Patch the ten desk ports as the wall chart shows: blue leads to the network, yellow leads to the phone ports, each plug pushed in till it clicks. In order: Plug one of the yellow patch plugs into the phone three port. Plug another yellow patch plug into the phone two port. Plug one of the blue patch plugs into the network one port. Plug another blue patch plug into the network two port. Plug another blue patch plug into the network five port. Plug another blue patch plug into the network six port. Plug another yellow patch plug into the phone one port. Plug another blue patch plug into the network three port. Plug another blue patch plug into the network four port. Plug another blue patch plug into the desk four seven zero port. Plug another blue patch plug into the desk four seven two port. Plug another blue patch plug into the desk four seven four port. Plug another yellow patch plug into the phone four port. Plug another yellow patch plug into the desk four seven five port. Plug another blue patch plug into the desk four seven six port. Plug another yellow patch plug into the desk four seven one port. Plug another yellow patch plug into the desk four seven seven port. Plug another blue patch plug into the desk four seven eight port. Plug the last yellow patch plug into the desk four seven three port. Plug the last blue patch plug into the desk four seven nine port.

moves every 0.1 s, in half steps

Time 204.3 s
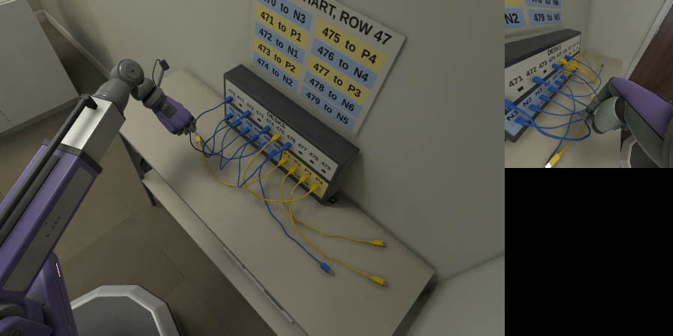C555 R466676412534588532569500427000t508548619i519540615m507533571r492529564l483531556e420637390

hold
hold
Rt507503501i499506503m500499503r500501501l501500503
Rm500500505r500501503l501500506
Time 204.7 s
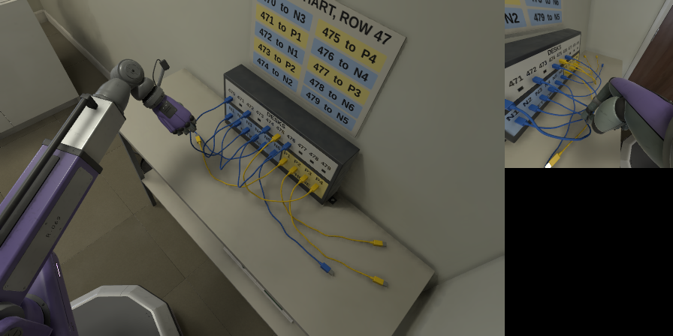C555 R466676412534588532569500427000t508547619i519541616m507533571r492529565l483531557e420637390

Rt507501501i499507503m500500507r500501505l500501507
Rt507498502i498510504m500501510r499501506l500501508
Ri498510504m500501512r499501506l500501507
Rm500501512r499501505l500501506
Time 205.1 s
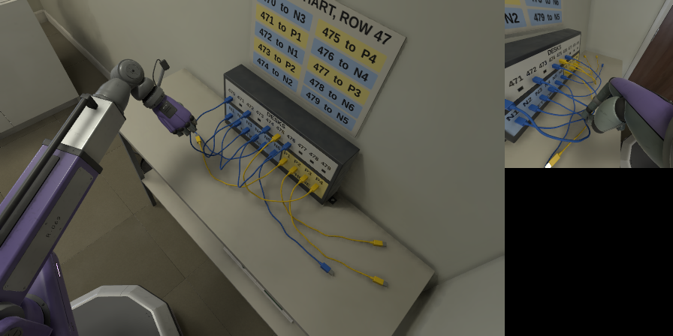C555 R466676412534588532569500427000t508545620i519543617m507535573r492530573l483531565e420637390

Rm500501513r500501504l500501505
hold
Rr500500501
R492500504501494498500t507498501i498509503m500499511
R475508522506482495500t507493502i498514505l500501501
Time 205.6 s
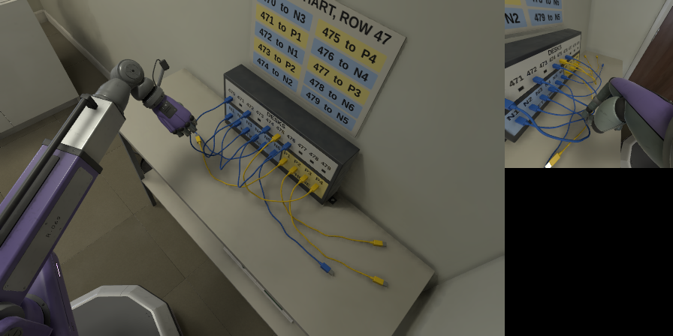C555 R466676412534588533570500428000t508545620i519544617m507535574r491531578l482532569e419637390

R455518542511468491500t507487502i497520506
R439526558516458487500t506485501i496522505m500500510
R436536563518450488500t502491499m499503507l500500501
R444548554517444490500
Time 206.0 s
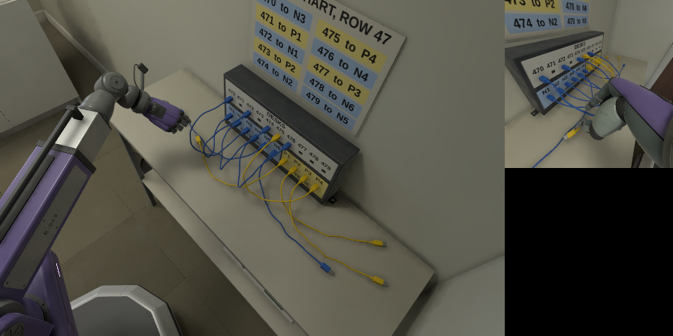C555 R454681424529582550587500450005t514530622i515565623m507535584r491531578l482532570e408645386

R463562537513440495500i500502500
R488578518510440500500
R508586503507442500500
R523584491503446499500
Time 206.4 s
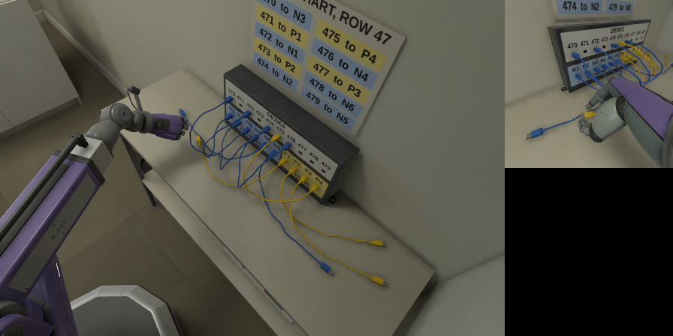C555 R450697430507577563599500490008t515528621i515567623m506537587r491531578l481532570e411660374

R532572481502456501500
R540548469502474501500
R542524463500488500500
R538510465500496500500
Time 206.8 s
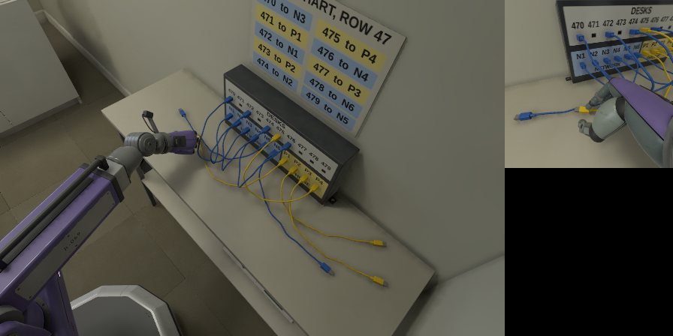C555 R456708426493577563599500511009t515528621i515567623m506537587r491531578l481532570e422669365

R531506473
hold
R504500493
hold
hold
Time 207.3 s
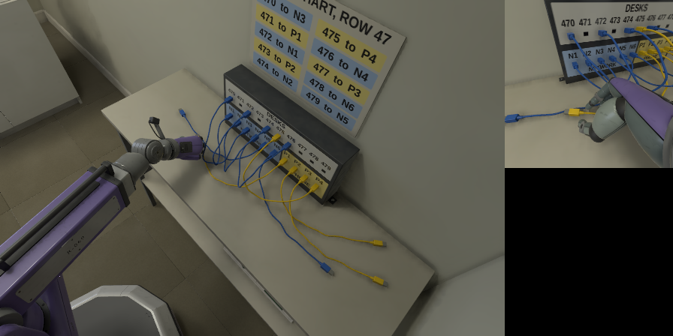C555 R460709422493577563599500512009t515528621i515567623m506537587r491531578l481532570e425670362

hold
R508504524500502500500
R515510546502504501500
R513522545
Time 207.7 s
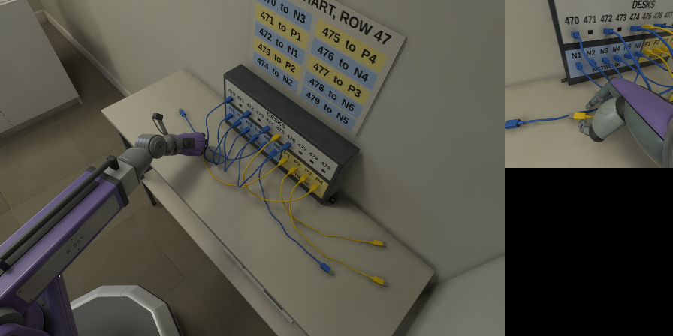C555 R462711429493577564599500510009t515528621i515567623m506537587r491531578l481532570e427671367

R507528529
R497524512
R487514501t500501500
R491508496
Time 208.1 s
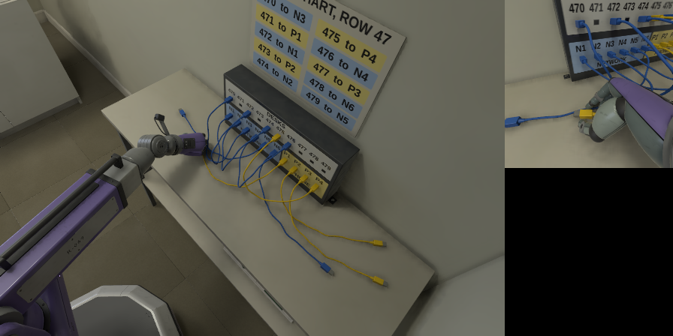C555 R461716431494577564599500510008t515529621i515567623m506537587r491531578l481532570e427675371

R498506496t501506499i501495499m500499499r500500499l501500499
R501504498t500500501i500501500m501500500r499500500l501500501
Rt500499500i500501500r499500500
Rt500505498i500496499m500499499r500499498l501500499
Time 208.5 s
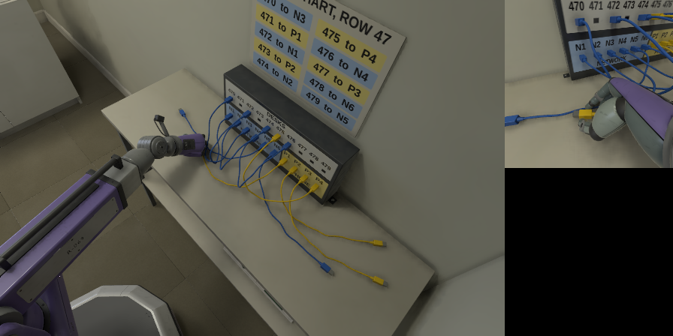C555 R461716431494577564599500510006t515530622i516566622m507536586r491531578l482532571e426676371

Rt500501500i499504500m500500501r501500500l500501500
Rt500503501i499501500
Ri499502501
Rt500503501i499502501
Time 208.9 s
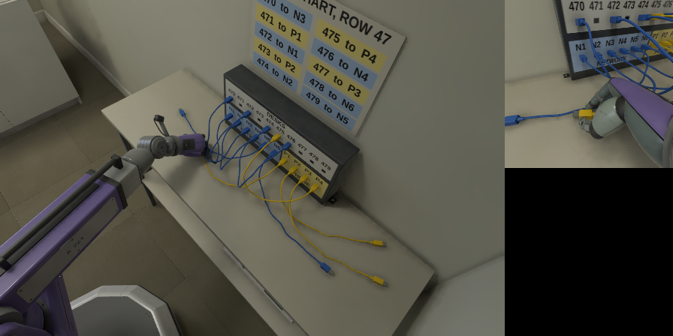C555 R461716431494577564599500510002t515533622i516565623m507536587r492531578l481533570e426676371

Rt500504500i500501500
Rt500505500i500498500
Rt500505500
Rt500504498i500499500m500500499
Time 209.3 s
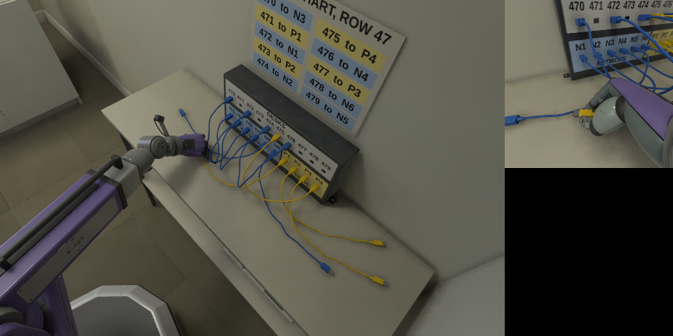C555 R461716431494577564599500510000t515537623i516565623m507536587r492531578l481533570e426676371

Rt501513495i501490498m500499497r500499496l501499498
Rt502521491i503481495m500498496l502499496
Rt502522490i503479494m500498496r500499496
Rm500498496r500499496l502499496
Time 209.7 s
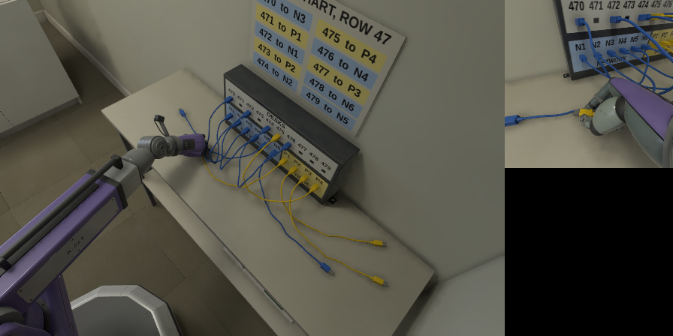C555 R461716431494577564599500510000t515539622i516564622m507535584r492530575l483532566e426676371

R499498497500498500500m500498496r500499496l501499496
R496484492500488500500m500498496r500499496l501499496
R491470484500476500500m500499496r500499496l501499496
R486474474500462500500m500499496r500499496l501500496
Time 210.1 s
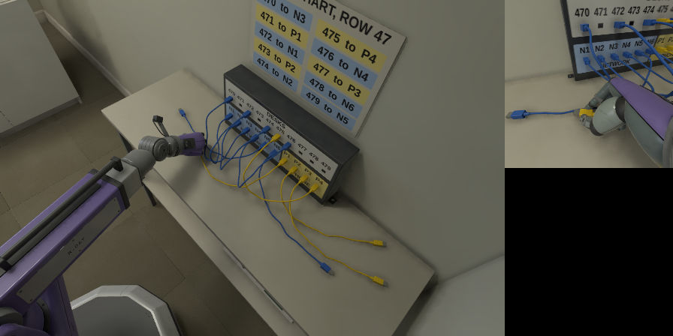C555 R459713429486577563598500522000t515539622i516564622m506534580r492529570l484530561e428674368

R482490466500452500500m500499496r500499496
R481496460502446501500m500499496r500499496l500500498
R480496458502444501500m500499496r500500496l500500498
R481492453502442501500m500499496
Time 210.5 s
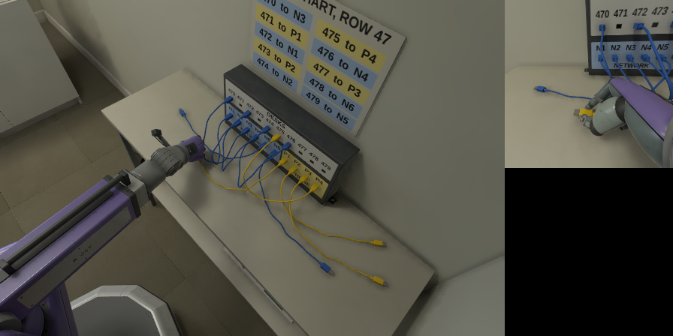C555 R454713421464577553583500556000t515539622i516564622m506533576r492528566l483530558e436673357

R480486450502444501500m500499496r500500497l500501499
R484466448502448501500m501499496
R490446447502454501500
R499422456500470500500m500500497r499501498
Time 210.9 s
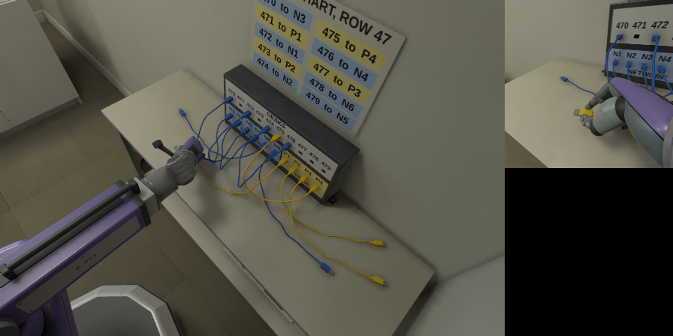C555 R451705410449577539559499581000t515539622i516564622m507532572r492528564l483531556e445668348

R506406470499488502500
R517402482499510502500
R526404491499524502500
R534420506501540503500
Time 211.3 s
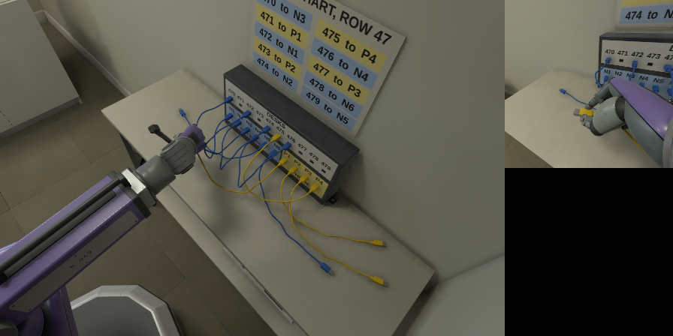C555 R455685407452577543567500575000t515539622i516564622m507532570r492529564l483531556e446652345

R540440520502550501500
R538456526500554500500
R533466522500554500500
R526472518501554498500
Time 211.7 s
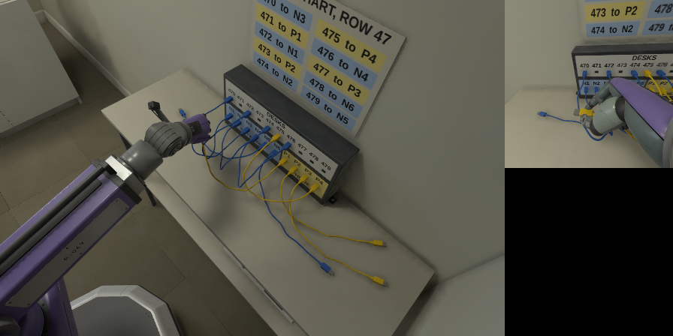C555 R464676413471577557589500545000t515539622i516564622m507532570r492529564l483531556e440644349

R523476513501554498500
R519478508501556498500
R517480504500558500500
R517484504500556500500
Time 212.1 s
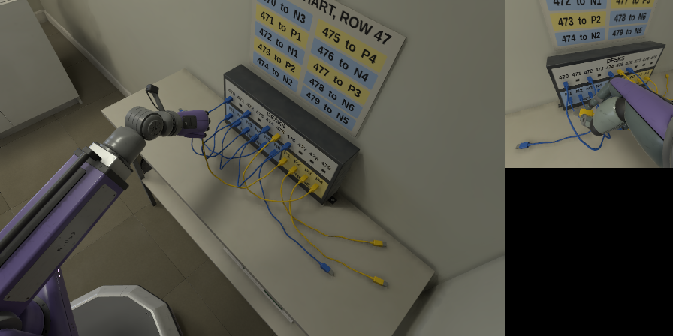C555 R468672415495577564600501507000t515539621i516564622m507532570r492529564l483531556e432641355

R522488507501556498500
R528490516499558497500
R534494528499558497500
R539498536501556498500
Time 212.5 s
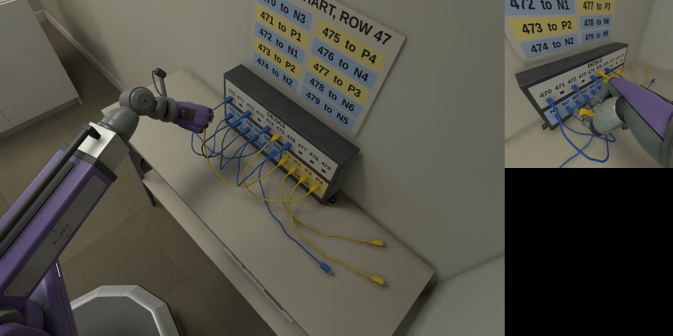C555 R475671419521577561595500468000t515540621i516564622m507532570r492529564l483531556e427639370

R542504538500556500500
R541508540500558500500
R541510542498556499500
R545514545498550499500
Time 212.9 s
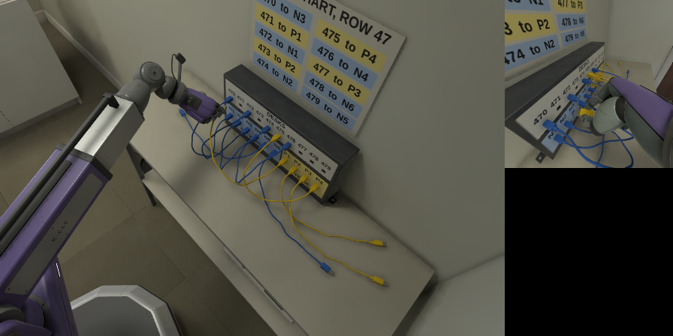C555 R485673427542577548575500434000t515540621i516564622m507532570r492529564l483531556e430640393

R546522546501540498500
R539528536501524498500
R526532522
R512520508
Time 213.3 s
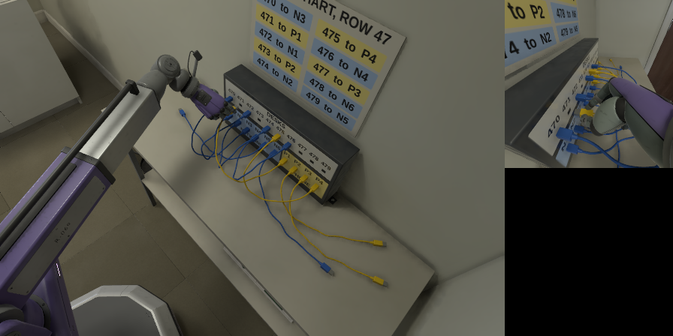C555 R492679434550576541564500424000t514540621i515564622m507532570r492529564l483531556e437645409

hold
hold
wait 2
Rt504520491
hold
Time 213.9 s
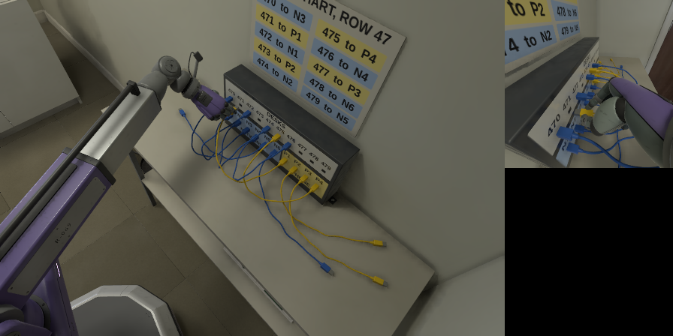C555 R492680434550576541565499424000t514540621i515564622m507532570r492529564l483531556e437646409

R502496501498502503500
R507496504497506505500
R508496506494506505500
R507494504494506505500
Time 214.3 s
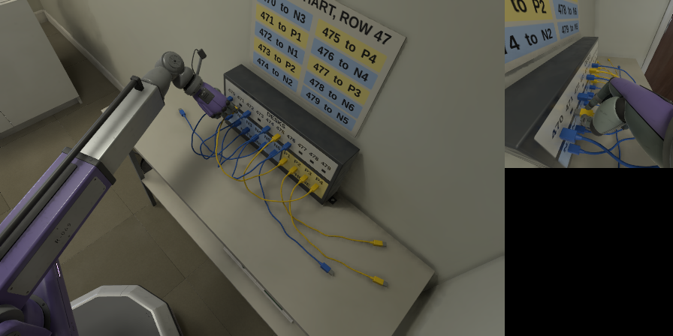C555 R493679435548579537562499422000t515540621i516564622m507532570r492529564l483531556e439644412

R507494504
R508496506499502502500
R508498506
R507498507
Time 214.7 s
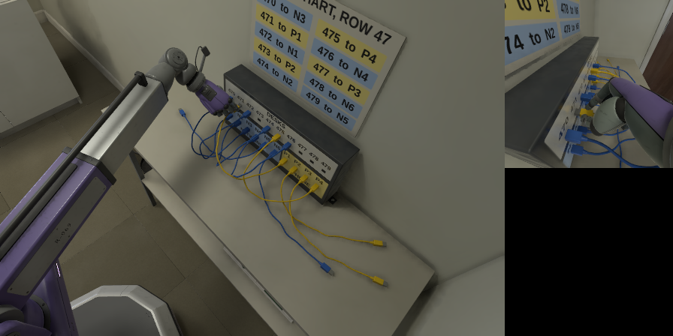C555 R495679437548580535561499421000t514540621i516564622m507532570r492529564l483531556e441644416

R505498503
hold
R503500499
Rt505520491
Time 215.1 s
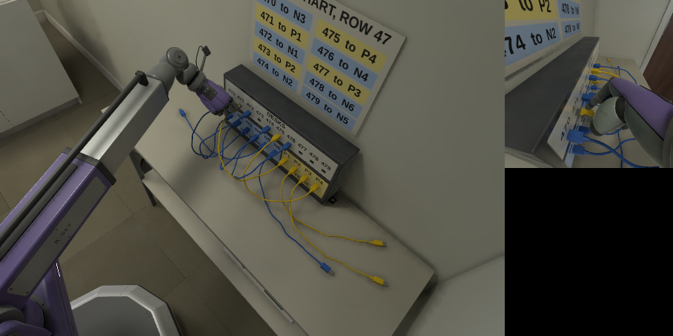C555 R495679437548580535561499421000t514540621i515564622m507532570r492529564l483531556e442644416

hold
Rt506521490i503478493
R501500506t508530483i506469488
R503502514t507531482i506467487
R505502518t507531482
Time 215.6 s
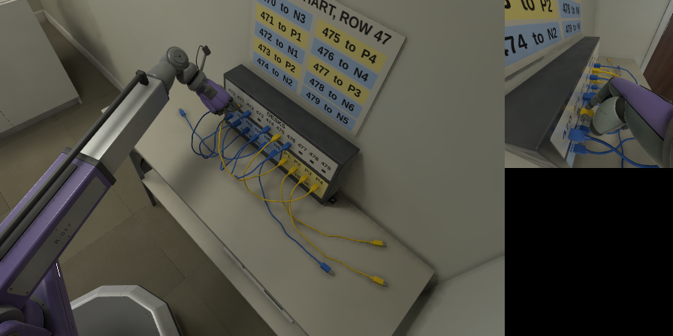C555 R495679438548580535561499421000t515541621i515564622m507532570r492529564l483531556e442644417

R508500517t506530483
R511502520
R517502521t507527484
R514502519
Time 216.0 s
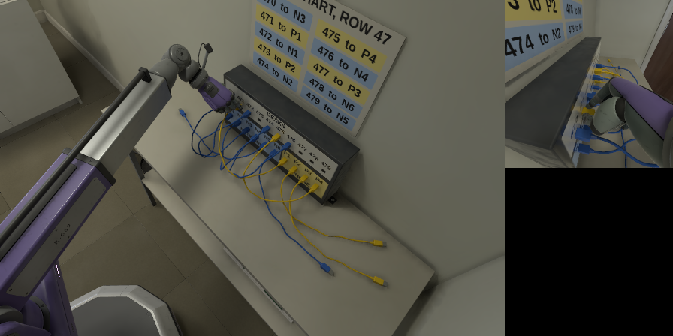C555 R497679440548580535560498420000t513544620i515567623m507532570r492529564l483531556e444644420

Rt507527484i507464486
hold
hold
hold
R502502501
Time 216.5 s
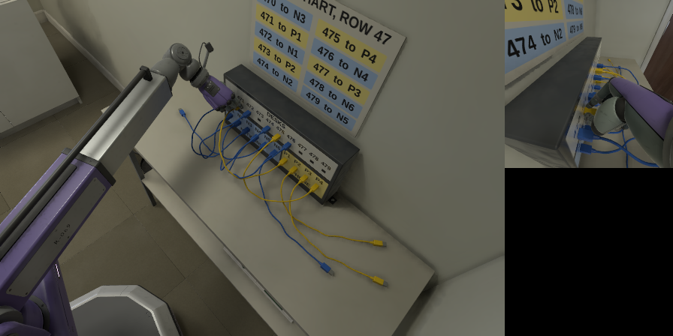C555 R497679441548580535560499420000t511545619i515568623m507532570r492529564l483531556e444644421

R499502494t507518491i505472492r500500499
R499502494t501507497i501491498
Rt498501499i499501500r499500500
Rt498500499i498501500r499500500
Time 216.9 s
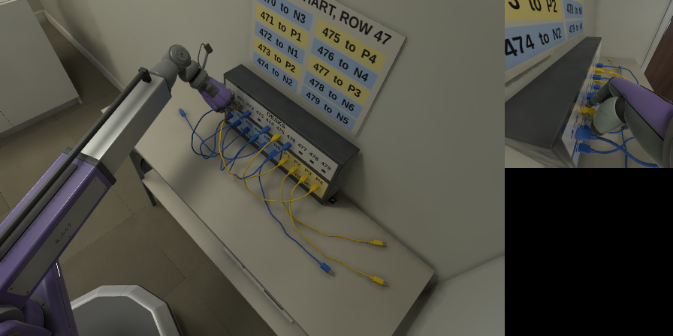C555 R496679440548580535561499421000t512544620i516569623m507532570r492529564l483531556e443644419

Ri499501500r500500499
Rt499500500r500500499
Rt499498500i499502500
Rt501490501i500505500m500500503r500500503l500500502
Rt503483502m500501507l500499506
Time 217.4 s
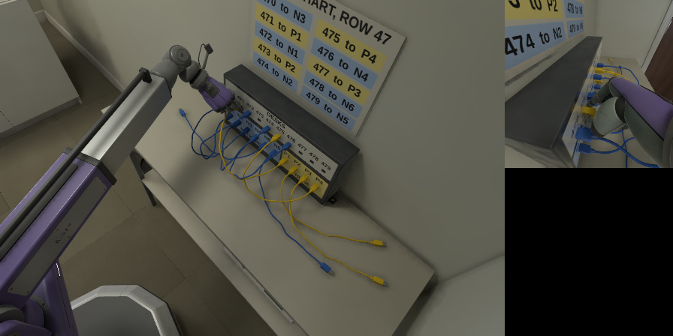C555 R497680440548580536561499421000t511540620i515572623m507532570r492529565l483531557e443644419

Rt503487502i500501500m500500509r500501509l500500510
Rt503492502i500498500m500503510l500501510
Rt502493502i500497500
Rt502493502i500497500m500503506r500501503l500501505
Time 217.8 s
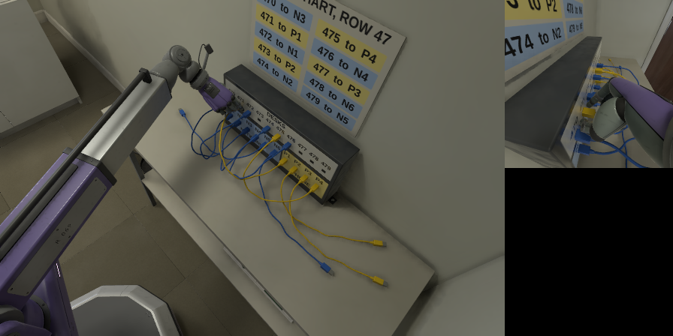C555 R497679440548580536561499421008t514531621i515573623m507534582r492530574l482531567e443644419

R504498493t503492502i500497500r499501503l500501502
R508498488t503491502i500497500m499501504l500501502
Rr500501502l500501502
Rt503494501
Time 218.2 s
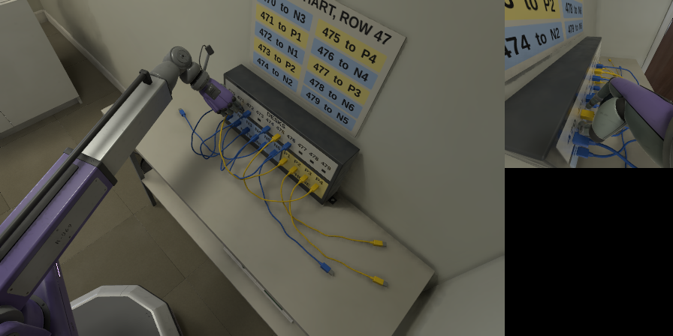C555 R497679439548580536561499421012t514525622i515569623m506536586r491531578l482532570e444644418

hold
Rt504496501
R499494497t503500500i500498500
R487474487500502500500t502504499i501494499m500500499r500500499l501500500
R480454472t502510498i501490499m501499496r500499496l501499497
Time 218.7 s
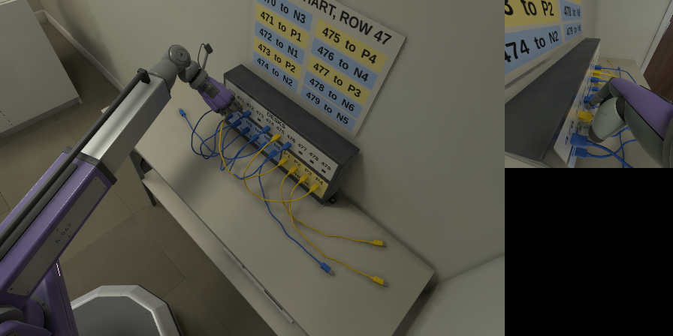C555 R496676437548580535561499421009t516526622i516565623m506536586r492531578l482532570e443642417

R491454446501506498500t500511497i501490498m501498496l502499496
R517470422501512498500t500511497i501490498m500498496r500499496
R548496404501516498500t499496501i499507501m500501503r499501502l500501502
R568516396500518500500l500501502
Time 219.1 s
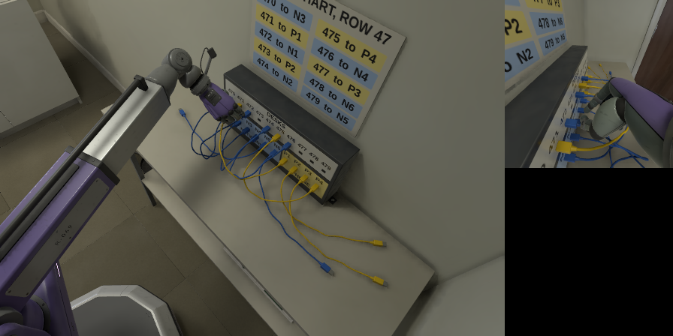C555 R500672423551580533555499417000t516536620i516557621m506534583r492531575l483532567e445638406

R577518393498520499500m500502504l500501502
R579506391499520497500r500500501l500500502
R578498389499520497500l500500502
R578496389501520498500i500501500
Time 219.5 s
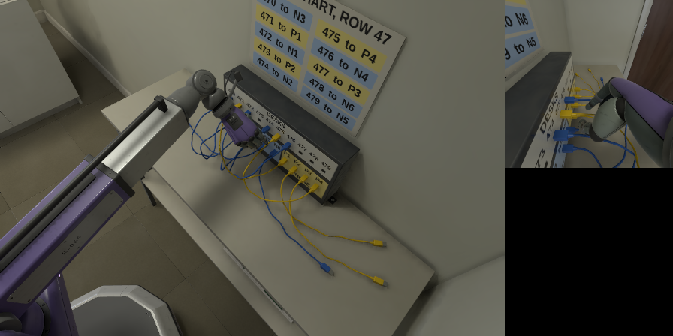C555 R518674398556579524542498409008t515528621i515566623m506536587r491532579l482532570e460640391

R577502393501520498500
R575514396499518497500
R572538401498518499500
R570556405498518499500
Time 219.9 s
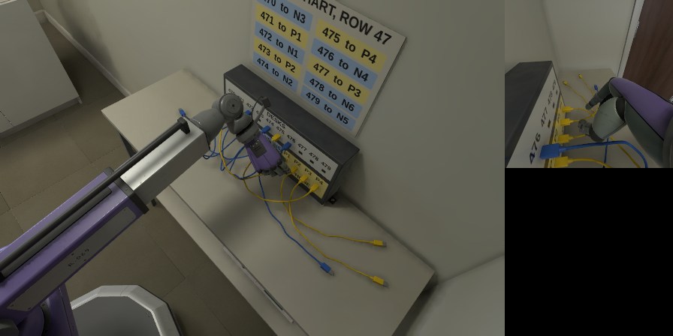C555 R535680377559579517529498404008t515528622i515567623m506536587r491532579l482532570e475644377

R570562407501518498500
R570558405501518498500
R573546400501518498500
R576536395499518497500
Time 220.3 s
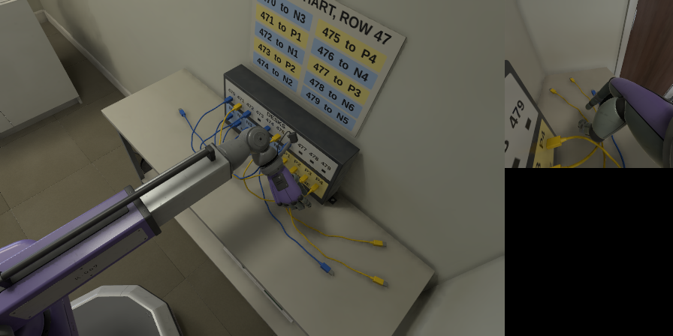C555 R550691357562578510517499401008t515528622i515567623m506536587r491532579l482532570e490654364

R577530393499518497500
R575530394500518500500
R576530395500518500500
R580530397501518498500
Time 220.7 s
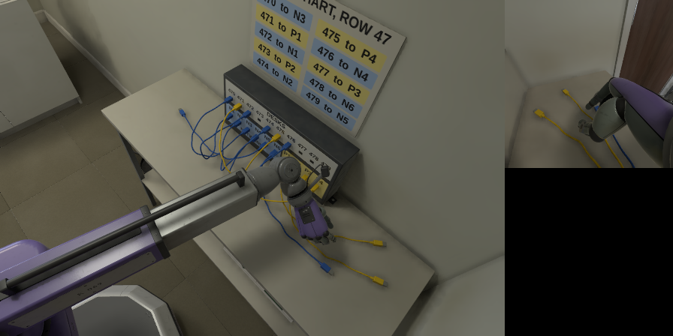C555 R567698334563578502504499400008t515528622i515567623m506536587r491532579l482532570e507660350

R581528398499520497500
R581528398499520497500
R578528399501518498500
R570528405501516498500
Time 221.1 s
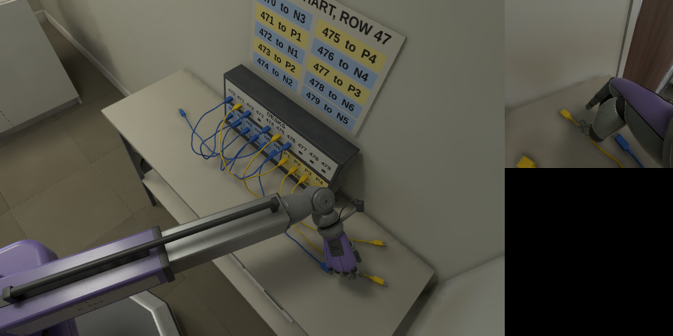C555 R584704313563577494491500400008t515528622i515567623m506536587r491532579l482532570e526666336

R554520423501514498500
R539512446500510500500
R521504473
R507500490498502499500
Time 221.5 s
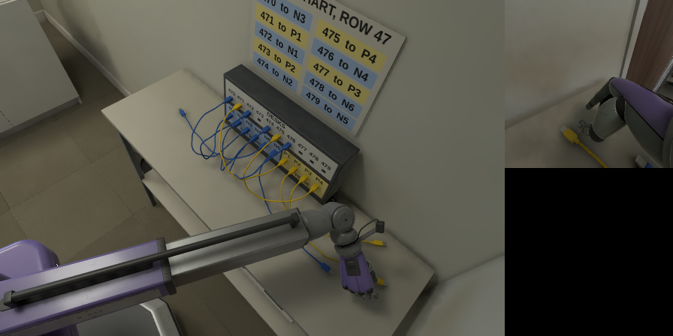C555 R591707303563577490485500401008t515528622i515567623m506536587r491532579l482532570e537669328

hold
hold
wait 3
R497498501
hold
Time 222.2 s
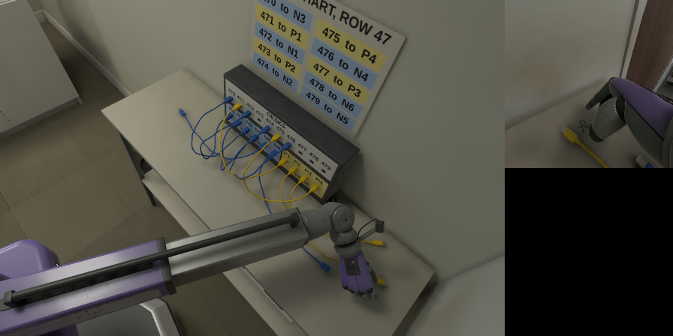C555 R591707304563577490485499401008t515528622i515567623m506536587r491532579l482532570e537669328

hold
hold
R514506515501496498500
R527516531501492498500
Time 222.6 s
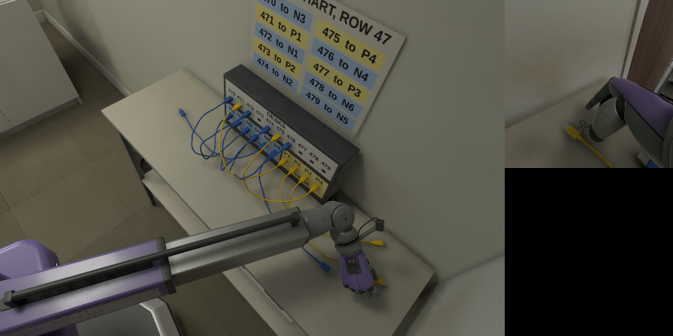C555 R593708306564576491487500401008t515528622i515567623m506536587r491532579l482532570e537670329

R529526532500492500500
R522530525502494501500t500501501i500498500
R514530515t500502500i500496500r500500499
R507526507t501507498i501491498m500499497r500499496l501500498
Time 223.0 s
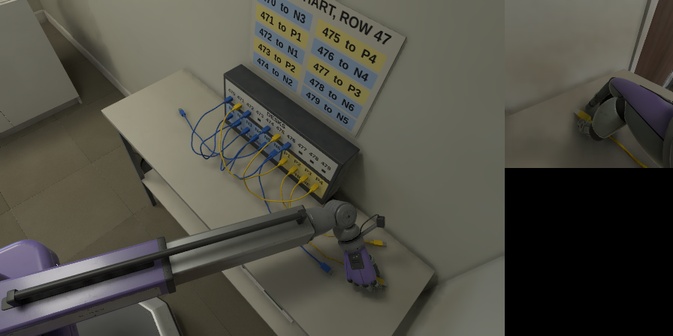C555 R598715311564577494490500401006t515529622i515564622m506536587r491532578l482532570e542675333

R502516501t500501500i500501500m499500500r500500499l500500501
Ri500503500m500500501
Rt500501500i500502501m500500501
Rt501508498i501493499m500499497r500499497l501500498
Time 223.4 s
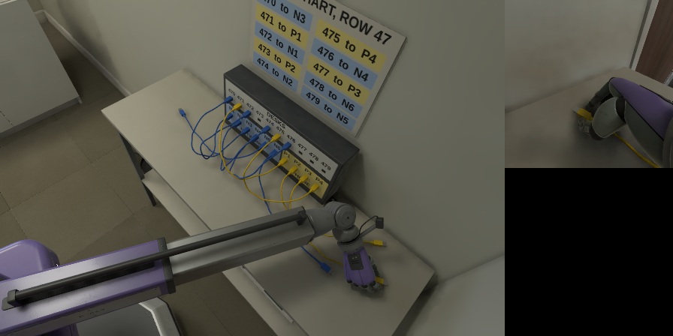C555 R598717311564577494490500401004t515532621i516564622m506536587r491532578l482532570e542677333

R500498500t502515494i502485496m500498496r500499496l502499496
Rt502518493i503481495m500498496r500499496
Rm501498496r500499496l502500496
Rt502517494i503481494m501498496r500499496l502500496
